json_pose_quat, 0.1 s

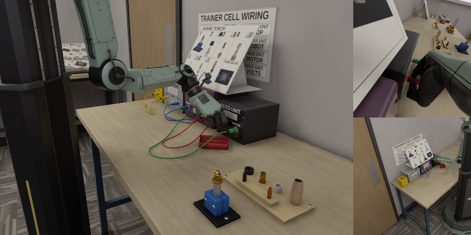R 478 255 41, 33 23 -91, 52 -86 -3, 1, tips 20 42 128, 24 69 130, 8 54 76, -13 52 67. Base. Camera 424 -794 430, -11 94 -32, 99 11 -1
{"arm": {"position": [0.478, 0.255, 0.041], "rotation": [0.071, -0.944, -0.259, -0.195], "gripper": 0.001, "thumb": [0.020, 0.042, 0.128], "index": [0.024, 0.069, 0.130], "middle": [0.008, 0.054, 0.076], "ring": [-0.013, 0.052, 0.067]}, "base": [0.000, 0.000, 0.000]}

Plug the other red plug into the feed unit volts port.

{"arm": {"position": [0.484, 0.261, 0.041], "rotation": [0.071, -0.943, -0.260, -0.194], "gripper": 0.000, "thumb": [0.025, 0.056, 0.121], "index": [0.028, 0.054, 0.122], "middle": [0.008, 0.054, 0.075], "ring": [-0.013, 0.052, 0.068]}, "base": [0.000, 0.000, 0.001]}
